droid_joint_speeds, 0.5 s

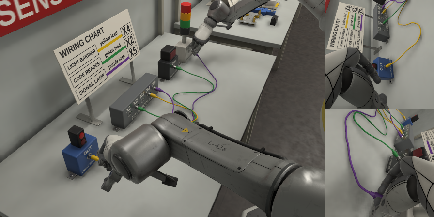R joints 86 77 -127 73 2 45 44, 675 -467 45, 35 -4 -93, 12 99 0, 0, tips 18 40 122, 19 65 123, 7 49 67, -12 47 60. L joints 106 101 -112 115 110 -29 -52, 617 464 192, 45 21 -87, -42 91 0, 12, tips 16 -31 122, 18 -71 124, 7 -47 80, -11 -44 71. Torso joints 680. Camera 336 808 731, 29 -72 -62, -93 -38 0

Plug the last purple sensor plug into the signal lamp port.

[-0.17, 0.16, 0.24, 0.32, -0.10, -0.37, -0.01, 1.00, 0.000, 0.000, 0.000, 0.000, 0.000, 0.000, 0.000, 0.000, 0.000, 0.000, 0.000, 0.000, 0.00, 0.00, 0.00, 0.00, 0.00, 0.00, 0.00, 0.89, 0.000, 0.000, 0.000, 0.000, 0.000, 0.000, 0.000, 0.000, 0.000, 0.000, 0.000, 0.000, 0.000]
